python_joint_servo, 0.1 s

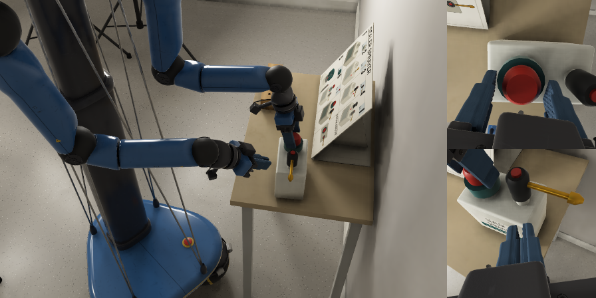R joints -51 7 80 26 -40 -34, 384 258 188, 24 75 -61, 95 -31 0, 5. L joints 33 -11 112 0 -87 -1, 365 397 178, 20 13 -97, 53 -85 0, 56. Torso joints 832. Base. Camera 1025 -421 1326, -51 42 -76, 67 74 -4
right.servo_j([-0.888, 0.119, 1.395, 0.460, -0.692, -0.598])
right.gripper.move(0.005)
left.servo_j([0.569, -0.197, 1.953, 0.001, -1.514, -0.011])
left.gripper.move(0.056)
torso.move(0.832)
base.move(0.000, 0.000, 0.000)

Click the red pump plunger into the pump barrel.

right.servo_j([-0.888, 0.118, 1.396, 0.460, -0.692, -0.597])
right.gripper.move(0.007)
left.servo_j([0.589, -0.190, 2.024, 0.006, -1.590, -0.030])
